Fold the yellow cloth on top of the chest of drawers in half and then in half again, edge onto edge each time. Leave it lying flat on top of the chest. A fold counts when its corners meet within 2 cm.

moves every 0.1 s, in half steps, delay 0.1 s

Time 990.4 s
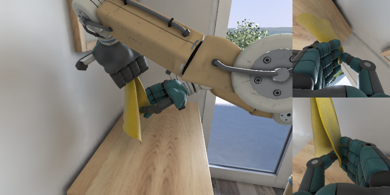C522 R500582413409540493492500600000t500484681i543507684m514507684r486507684l457507684e638579404 L483537397511566574442444559000t500511677i543488683m514488683r486488683l457488683e546518311

hold
R504496497502498500500 L507496495
R506494499504498499500 L507496493498500500500
R510488500508496499500 L508496490
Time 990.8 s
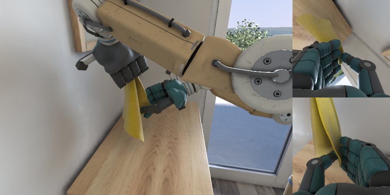C522 R500582413409541492491500600000t500484681i543507684m514507684r486507684l457507684e638579404 L483537397511566574442444559000t500511677i543488683m514488683r486488683l457488683e546519310

R514486502510494496500 L510494488496500503500
R519484503513492496500 L509496484495502505500
R523482504517490495500 L511496482495502505500
R529480505519488493500 L513496480495502505500
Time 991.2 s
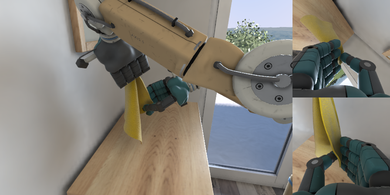C522 R503579414410544491486491599000t500484681i543507684m514507684r486507684l457507684e639579406 L484537395510569572444444561000t500511677i543488683m514488683r486488683l457488683e547520310

R534476506521486490500 L514496475493502507500
R534468506525484490500 L514496475493502507500
R531462505527484491500 L514498475493500507500
R529460503527484491500 L514498473491500508500
